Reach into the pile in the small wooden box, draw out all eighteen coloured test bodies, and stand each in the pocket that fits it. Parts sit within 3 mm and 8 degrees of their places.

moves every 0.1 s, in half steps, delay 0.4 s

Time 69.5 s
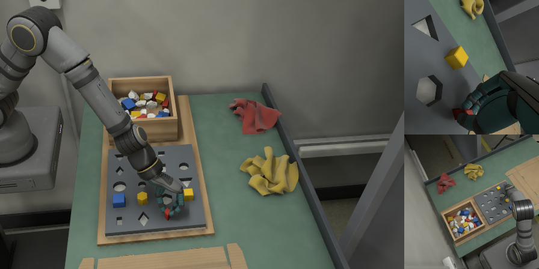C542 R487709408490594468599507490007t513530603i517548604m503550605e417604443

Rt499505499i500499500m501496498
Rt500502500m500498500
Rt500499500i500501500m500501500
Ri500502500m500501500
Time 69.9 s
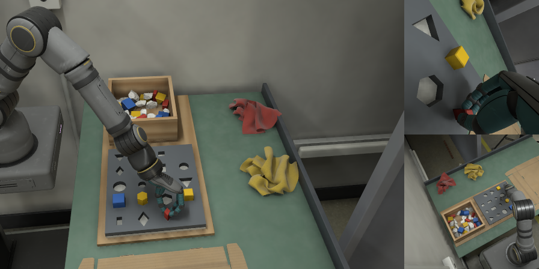C542 R487710408490594468599507490007t513530603i517548604m503550605e417604443

Rt500498500i500503500m500502500
Rt500498500i500503500m500502500
Rt500494500i500506500m500507500
Ri500507501m500506500
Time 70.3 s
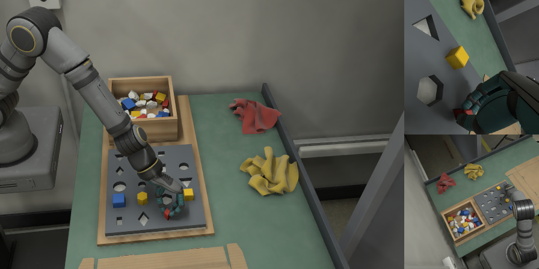C542 R487710408490594468599507490009t513528604i518548604m503551605e417604443

Rt500495501
Ri500504501
Rt500498500i500502500
Rt500499500
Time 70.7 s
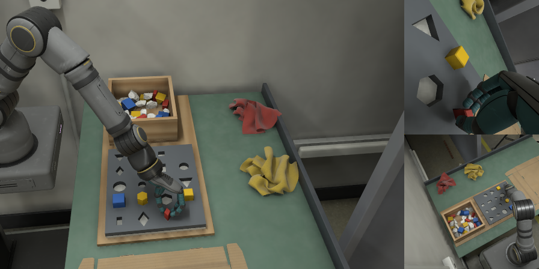C542 R487710408490594468599507490017t513525604i518553604m503555605e417604443

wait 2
R497492499498500501500t500497500i500503500m500503500e502500529
R498480501t500496500i500504500m500504500e503500559
R500464513502496499500e499502588
R500454528506490500500
R497454555515482501500
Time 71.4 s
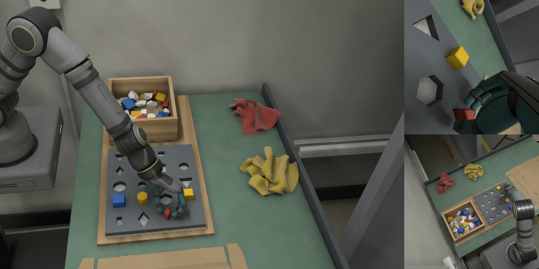C542 R487710408490594468599507490025t513520604i518558605m503558605e417604443

R494462579522474502500
R490470598527466503500
R486474606529462504500
R482472611529460502500
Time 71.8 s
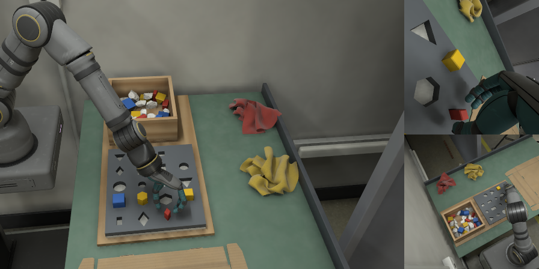C542 R487706410490594468599508492033t513517604i518562605m503562605e416604453

R478470613529458502500
R474466612526456501500
R471464609524456502500
R469466606522454500500
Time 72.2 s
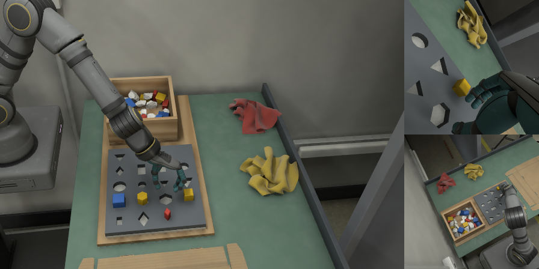C542 R486700423493597478599508508033t513517604i518562605m503562605e410601455

R468470602520454501500
R465472601520454501500
R463472600518452502500
R460476598518452502500
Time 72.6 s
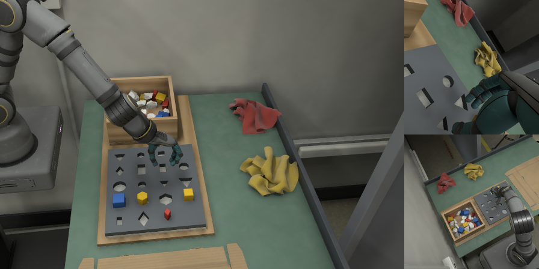C542 R482695441496600491595506531033t513517604i518562605m503562605e403596453

R461484596516452503500
R461490589514452503500
R462494585515454505500e504502516
R459496579515454505500
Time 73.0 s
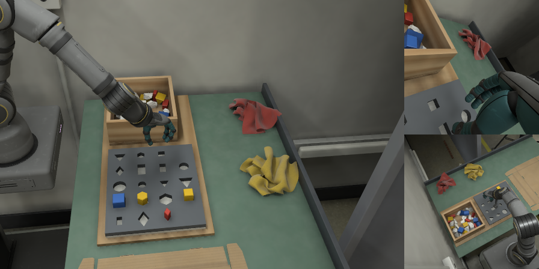C542 R477691457497600500584502554033t513517604i518562605m503562605e398594452

R459498578515452507500
R458500576515452507500
R455504575516452509500
R454506571516454509500
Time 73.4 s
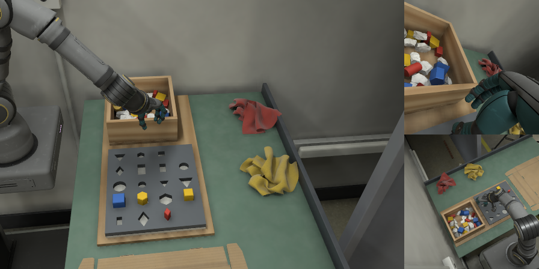C542 R470689471495600507568499574033t513517604i518562605m503562605e396594452

R453508567517454511500
R451508563519456512500
R452508561519456512500
R452508559522456513500
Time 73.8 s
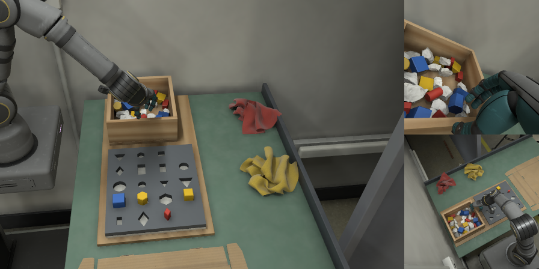C542 R464689484489599512547494588033t513517604i518562605m503562605e399595455

R451508557525458514500
R452506554526460514500
R453508550526462514500
R458514542524466512500
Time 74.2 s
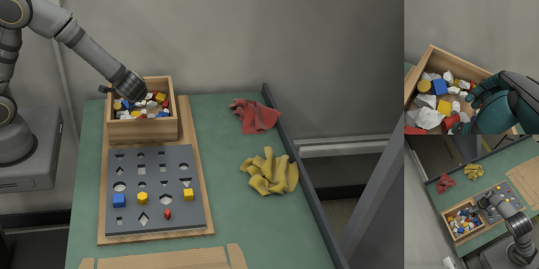C542 R456690494480596517525488596033t513517604i518562605m503562605e403597458

R464524535521472511500
R477534524
R486540514508490505500
R493532505
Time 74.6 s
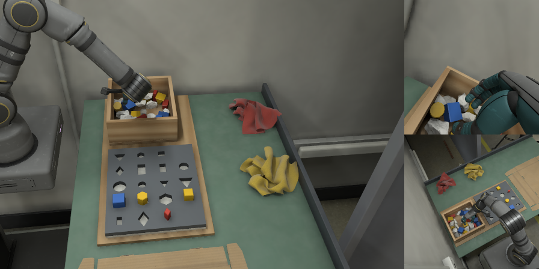C542 R448691503469592524505477597033t513517604i518562605m503562605e409601461

hold
hold
hold
hold
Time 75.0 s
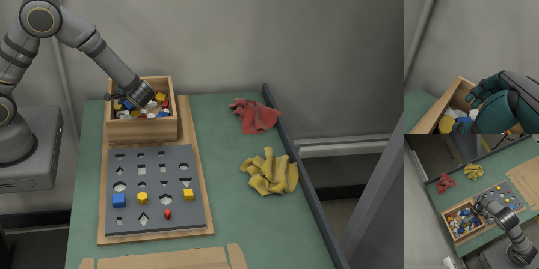C542 R443695508461588528495468595033t513517604i518562605m503562605e414605464

R496508501
R493518505e504508511
R490530508502502499500
R487538511
R486538509
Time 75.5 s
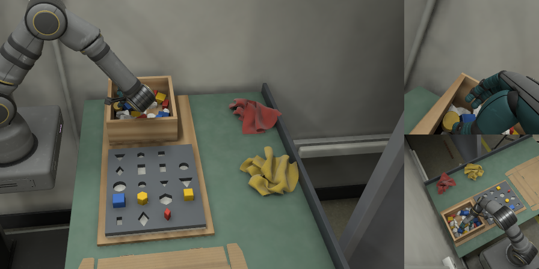C542 R443698508460587528494467594033t513517604i518562605m503562605e416607465

R486532509
R488526509
R492520507
hold
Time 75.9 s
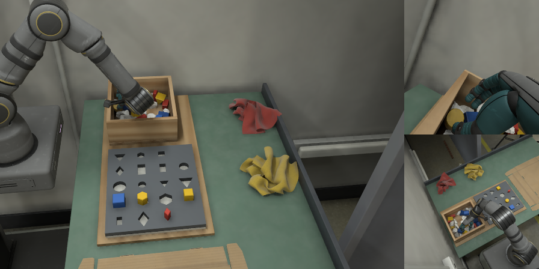C542 R441701509460587528494467594033t513517604i518562605m503562605e417608466

hold
hold
R500502500t498498500
hold
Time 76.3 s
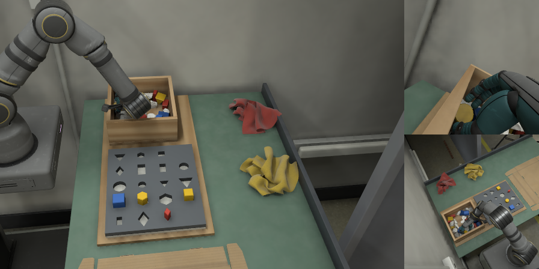C542 R439706511461587529495467594033t513517604i518562605m503562605e419611468

hold
Rt498497501
hold
R500502500
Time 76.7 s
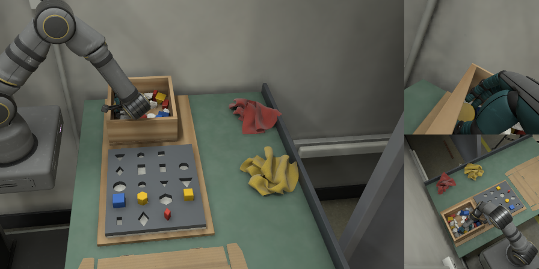C542 R439707511461587529495467594032t514518604i518562605m503562605e419611468

R496502501500498500500t497496500
Rt497496500
R496504501
hold
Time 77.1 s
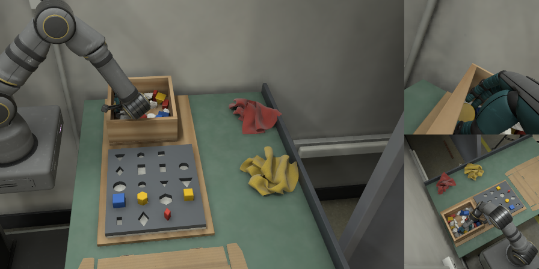C542 R439707511461587529495467594032t514518604i518562605m503562605e419611468

hold
hold
R502502499
Rt497496500
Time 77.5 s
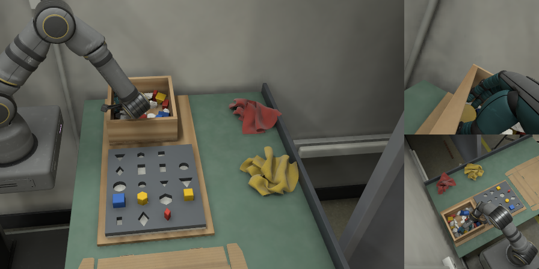C542 R438707511460587528494467594033t513517604i518562605m503562605e419611468

Rt498501500i500498500m500497500
Rt499504500i500495500m500495500
hold
Rt499504500i500495500m500495500
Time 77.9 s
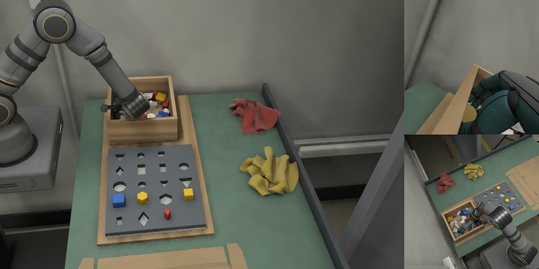C542 R438707512460587528494467594033t513517604i518562605m503562605e419611468

Rt500499500i500495500m501500500
Ri500495500
Rt500501500i500499500m500499500
Rt500506499i500498499m500497499
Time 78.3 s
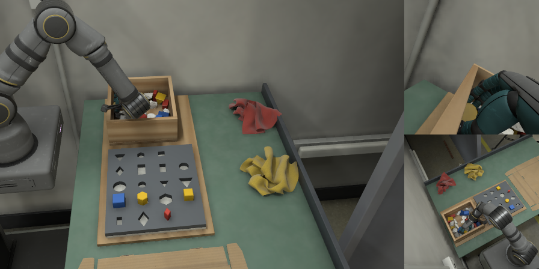C542 R438707512460587528494467594027t513519604i518559605m503559605e419611468

Rt500510498i500496498m500495499
Rt500509498i500496499m500496499
hold
hold
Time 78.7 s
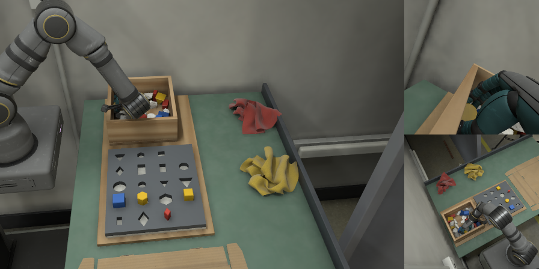C542 R438707512460587528494467594025t513519604i518555606m504558605e419611468

R503496497
R505490496
R510480492
R511470489
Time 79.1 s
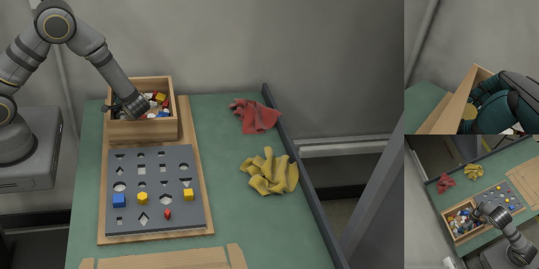C542 R438707512460587528494467594023t513521604i518555605m503558605e419611468

R512456487
R510440488
R505426492
R500416496
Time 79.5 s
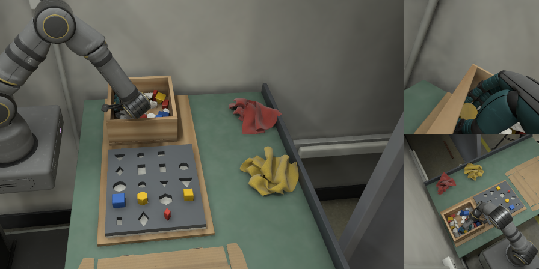C542 R439706511460587528494467594023t513521604i518555605m503558606e419610468

R499422498
R499438498
R499462498
R502480499
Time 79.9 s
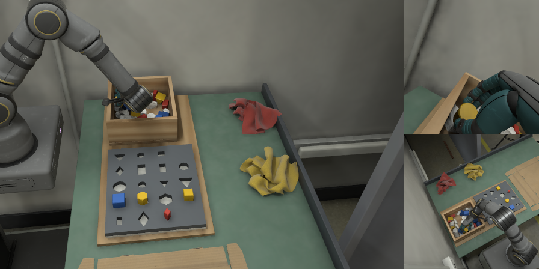C542 R441698509461588528494467594023t513521604i518555605m503558606e415606465

hold
R502496499
hold
hold
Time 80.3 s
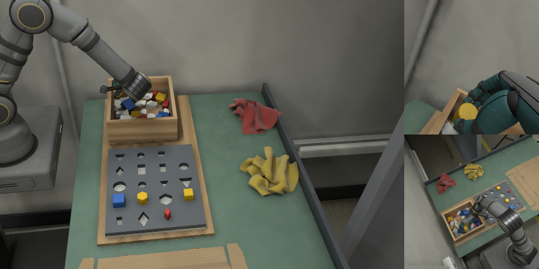C542 R440688509461588528494467594023t513521604i518555605m503558606e409601462

R508494493498506501500
R517488483494514500500
R532480471488524502500
R542472458484534502500
R546470453482540503500
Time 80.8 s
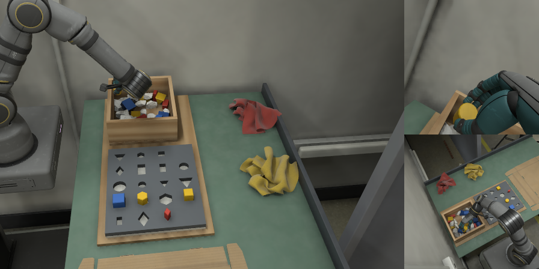C542 R441687509460587528494467594023t513521604i518555605m503558606e409601462

R547468450482544503500
R549472447484544504500
R550476447485544506500
R554480445485544506500
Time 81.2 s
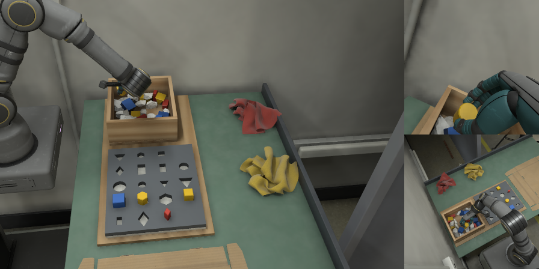C542 R445684505463589528506473596023t513521604i518555605m503558606e407599460

R554484445486544508500
R555488443486546508500t499506499i499495499
R557494440486546508500
R558500439486546508500
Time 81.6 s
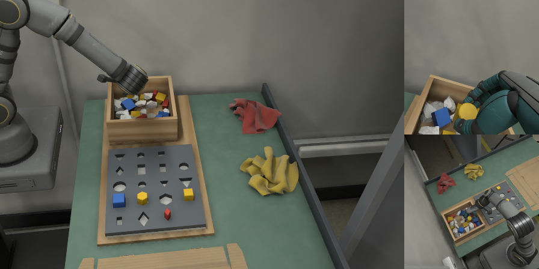C542 R453680497468591528529482594023t513521604i518555605m503558606e402596456

R563506440486544509500e508504505
R565512441486544509500
R567516440486544509500t501508498m501496498
R568520436486546509500
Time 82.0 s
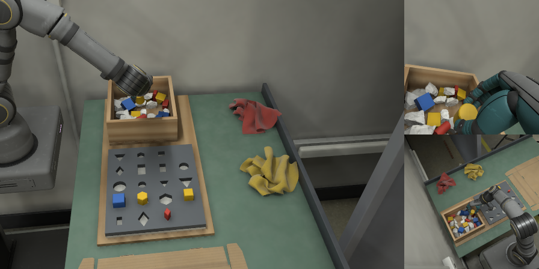C542 R460678490470591528549489587023t513521604i517555605m503558606e400595454

R570524431486546509500t501509498i500495498
R572528426486546509500t501510498i500494498m500495499
R574532423486544509500
R574538423486544509500
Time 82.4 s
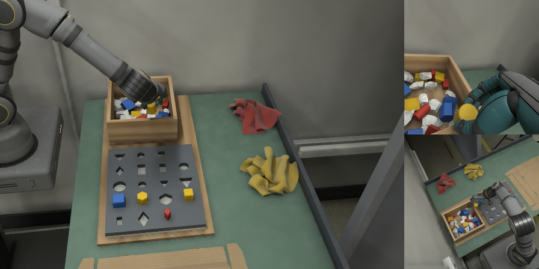C542 R471680480473592528570499571023t512521604i517555605m504557605e402596455

R574542423488544509500
R573548421488546509500
R569552423488544509500
R556558434489536506500
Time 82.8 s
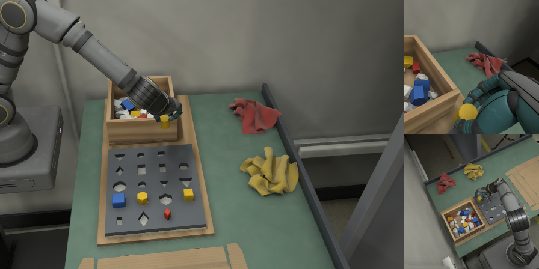C542 R482685469474592528585508552022t513521604i518554605m504557606e408599456

R541560450491526504500
R523554470494516502500
R508544486e522522507
R500528496
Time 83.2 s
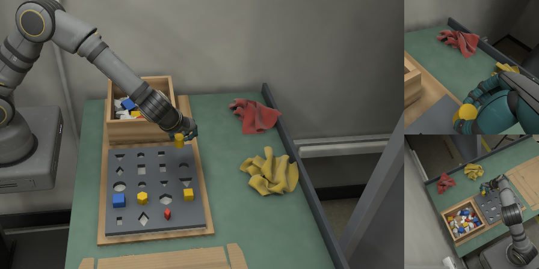C542 R494692457476593528594515530022t513521604i518554605m504557606e416605457

R497516499
hold
hold
hold
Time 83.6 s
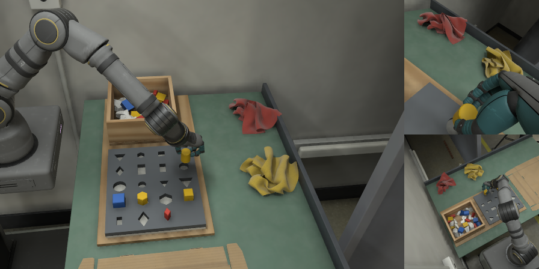C542 R498699452477593528596517521022t513521604i518554605m504557606e422610457

hold
R499502498
R497506499
R497510499498500501500
R496514500
R496514501496500500500
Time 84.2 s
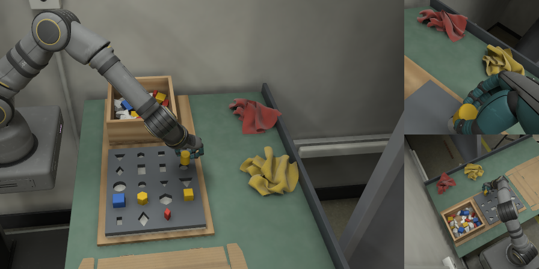C542 R497702452477593527596517521022t513521604i518554605m504557606e423611458

R496514501
R499514503
R498512501498500501500
R498510501
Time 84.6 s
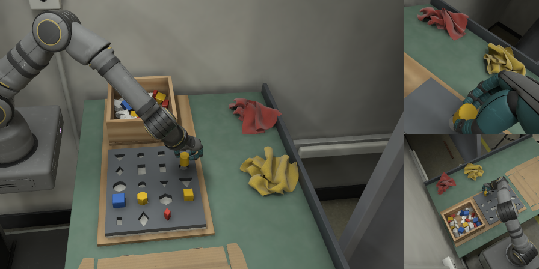C542 R497703452477594527596518521022t513521604i518554605m504557606e423611458

hold
hold
hold
hold
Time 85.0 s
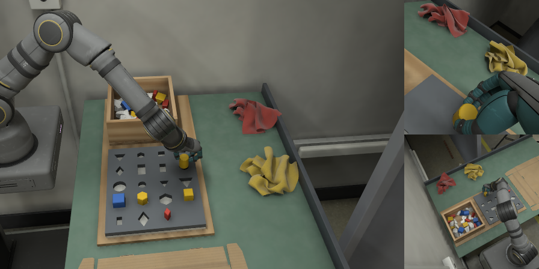C542 R496705453477594525596518520022t513521604i518554605m504557606e424612458

R502498499
R504500499
R502504499
R502508499
R500512500
R500512500
R500512500
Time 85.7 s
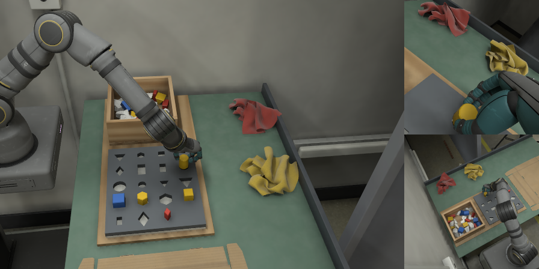C542 R496706453477594525596518520022t513521604i518554605m504557606e424612458

R500512500
hold
hold
hold
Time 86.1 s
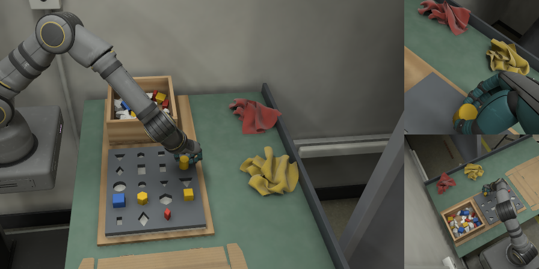C542 R496707453477594525596518520022t513521604i518554605m504557606e425613458

hold
Rt501507499i500496499m500496498
Rt500502500i500499500m500499500
Rt500499500i500501500m500501500
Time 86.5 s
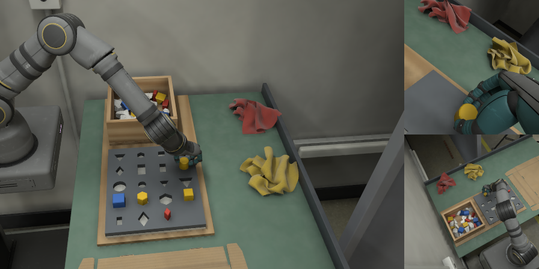C542 R496709453477594525596518520022t513521604i518554605m504557606e425614458

Rt500499500i500502500m500502500
Rt500498500i500502500m500502500
Rt500498500i500502500m500503500
Rt500496500i500504500m500504500
Rt500497500
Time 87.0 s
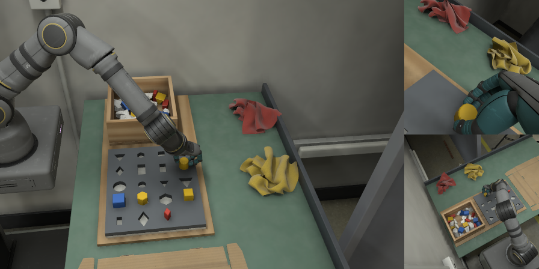C542 R496709453477594525596518520025t513519605i518555605m503558606e425614458

Rt500499500i500504500
Ri500503500
hold
hold
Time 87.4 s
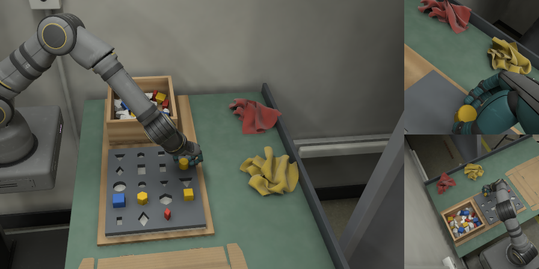C542 R496709453477594525596518520031t513517604i518559605m503562606e425614458

R501490497
R499478498
R496458506499498498500
R492446512501494497500
R492454512
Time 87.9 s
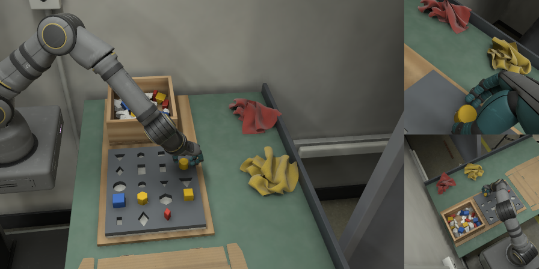C542 R496709453477594525596518520034t513516604i518562605m503563606e425614458

hold
R499488503
hold
hold
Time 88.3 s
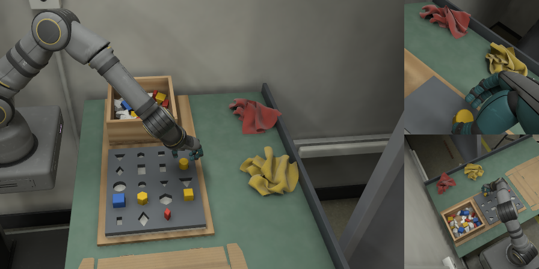C542 R496703454477594525596517522034t513516604i518562605m503563606e423611458

hold
R488474519503486497500t500503500i500498500m500497500
R476450539506472493500i500499500m500498500
R465436556509460490500t500508499i500496500m500497499
R462440559509456490500t500501500i500500501m500499500
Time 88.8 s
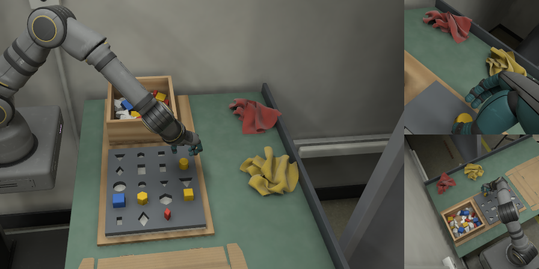C542 R495701454477594525596517523034t513516604i518562605m503563606e421609458

R465450560507454491500t500504499i500497499m500498499
R467458560503454492500t500498500i500499500m500499500
R468466557502452493500
R469472554502452493500
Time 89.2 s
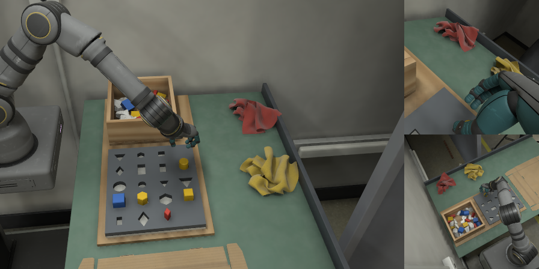C542 R493695459477594525593514533028t513520604i518561605m503561605e417606458

R472474549502452493500e488494509
R473474547499452492500
R472478545499452492500
R471484543499452492500
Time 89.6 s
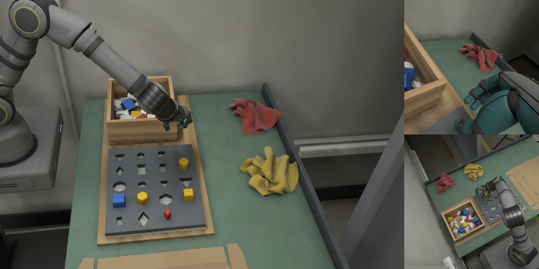C542 R487688468476595521583508555025t513521604i518559605m503559605e413602457

R471488543498452494500
R473490542498452494500
R476492539498454494500
R477494536498454494500
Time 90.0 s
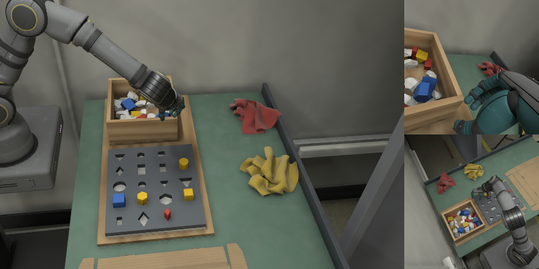C542 R483684475476596515567505574026t513520604i518559605m503559605e411601458

R479496534500454496500
R479498534499452496500
R479502534500452496500
R478506532499452496500
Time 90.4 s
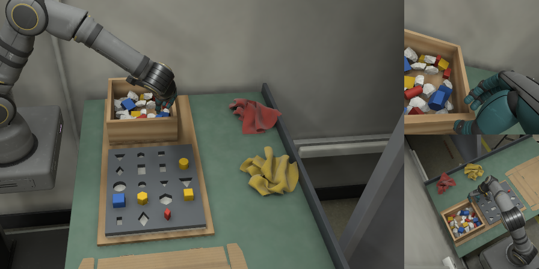C542 R478683481476597508546504589026t513520604i518559605m503559605e411601459

R478506532500452496500
R477508530501452497500
R478508527501454497500
R479510525501454497500
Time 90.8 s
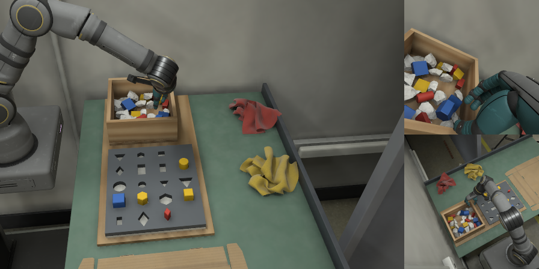C542 R475683487478598501522504597026t513520604i518559605m503559605e412603460

R481510524503454497500
R483512523504452499500e519522521
R483512523504454499500
R481512524504454500500
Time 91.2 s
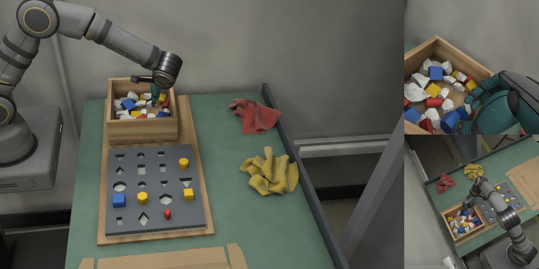C542 R472684491480598496500504600026t513520604i518559605m503559605e414605462

R483514523506454500500
R484514525506454500500
R485514523508454499500
R486514520509454501500
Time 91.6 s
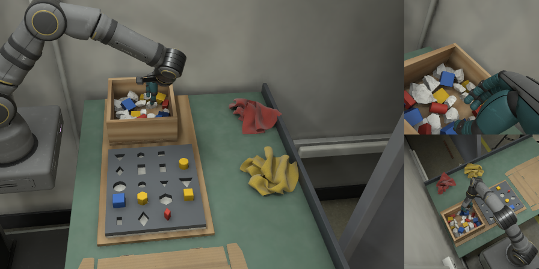C542 R469686495483598493472502596026t513520604i518559605m503559605e417607465

R486514518509454501500
R486518518510454503500
R487544516509460501500
R489566511507470502500
